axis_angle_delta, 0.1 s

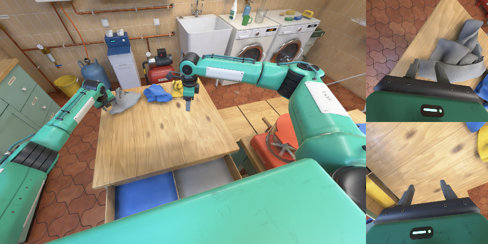R 615 -192 977, 0 0 -100, 94 -34 0, 70. L 833 240 860, 35 4 -94, 42 -90 12, 44. Base. Camera 130 -22 1474, 59 -17 -78, -28 -96 0

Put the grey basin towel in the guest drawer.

right position: 0.0 0.0 0.0; rotation: -0.42 -0.91 -0.08 0.1
left position: -0.3 -0.1 1.1; rotation: 0.37 0.03 -0.93 8.1
base: 0.0 0.0 0.0
